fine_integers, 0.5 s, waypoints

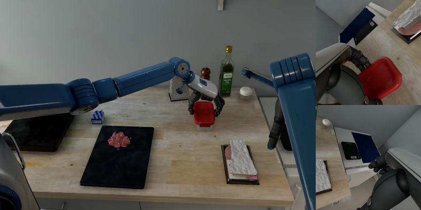R 832 -293 347, 0 0 -100, 100 0 0, 136, tips 21 -15 175, 30 148 177, 6 149 178, -18 150 173, -40 147 146. L 1006 166 68, 7 8 -99, -71 70 0, 93, tips 21 -9 177, 34 -123 178, 9 -123 178, -13 -58 85, -30 -58 76. Camera 151 -539 916, 51 63 -59, 76 -65 -4
83213,-29313,34735,-22196,-22214,25,13630,2127,-1542,17530,2992,14846,17698,564,14916,17795,-1778,14970,17269,-3988,14702,14586,100613,16616,6774,-11703,28087,670,9256,2147,-919,17676,3396,-12299,17808,929,-12311,17782,-1348,-5755,8456,-2995,-5756,7600

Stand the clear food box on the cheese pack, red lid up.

83217,-29300,34736,-22208,-22220,30,13630,2121,-1539,17530,2995,14843,17699,560,14914,17796,-1782,14968,17270,-3990,14700,14588,100127,15627,11881,-11699,28085,665,7816,2196,-2504,17666,3344,-11464,17809,911,-11459,17684,-1468,-5895,8028,-3017,-5889,7205
